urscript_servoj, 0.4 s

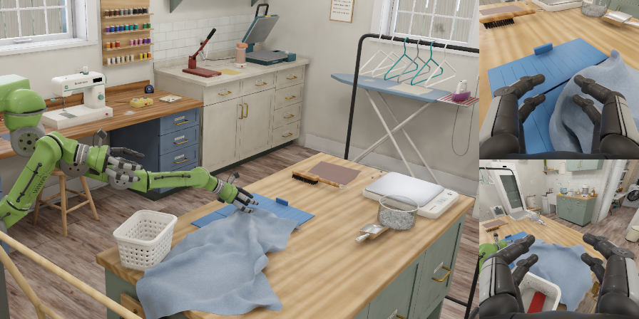R joints -52 17 50 80 149 85 -111, 504 307 1285, 67 70 -24, 72 -69 1, 74, tips 18 -45 147, 18 45 146, -18 45 146, -18 -45 146. L joints 62 56 -3 33 18 -33 87, 478 911 949, 47 72 -52, 84 -55 0, 44, tips 19 30 147, 18 -30 147, -18 -31 146, -18 31 146. Torso joints 713. Camera 1706 -711 1924, -58 73 -36, 77 64 5
servoj([-0.9129, 0.2990, 0.8804, 1.4007, 2.5982, 1.4860, -1.9455]) # right
rq_move(105) # right
set_thumb([0.018, -0.045, 0.147]) # right
set_index([0.018, 0.045, 0.146]) # right
set_middle([-0.018, 0.045, 0.146]) # right
set_ring([-0.018, -0.045, 0.146]) # right
servoj([1.0857, 0.9830, -0.0495, 0.5838, 0.3112, -0.5725, 1.5207]) # left
rq_move(165) # left
set_thumb([0.019, 0.030, 0.147]) # left
set_index([0.018, -0.030, 0.147]) # left
set_middle([-0.018, -0.031, 0.146]) # left
set_ring([-0.018, 0.031, 0.146]) # left
set_torso([0.713])

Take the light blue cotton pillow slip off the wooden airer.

rq_move(104) # right
set_middle([-0.018, 0.046, 0.146]) # right
servoj([1.0857, 0.9686, -0.0392, 0.6002, 0.3114, -0.5864, 1.5284]) # left
set_middle([-0.018, -0.030, 0.146]) # left
